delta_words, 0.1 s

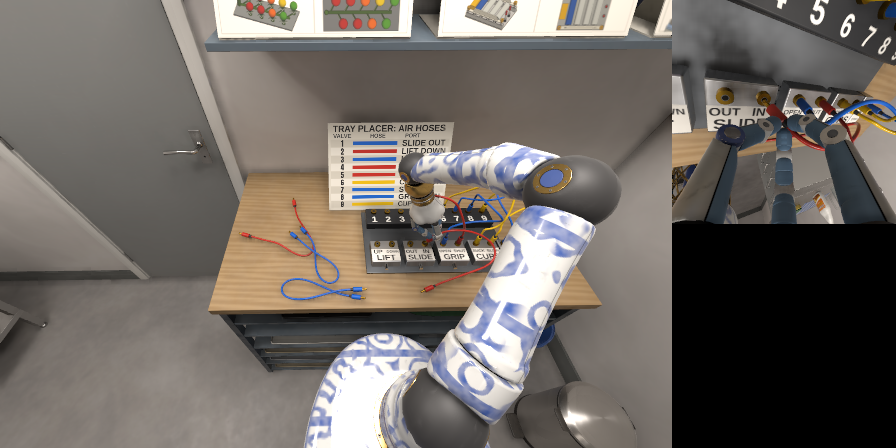R 289 634 491, 41 91 -9, 88 -42 -23, 6, tips 0 -12 147, 12 6 149, -6 4 147. Base. Head 0 50. Camera 736, 0 77 64, 100 0 0

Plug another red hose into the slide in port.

R right 2 down 4 near 3 tipaway 0 close 6t500500500i492495496m508503497 B500500500
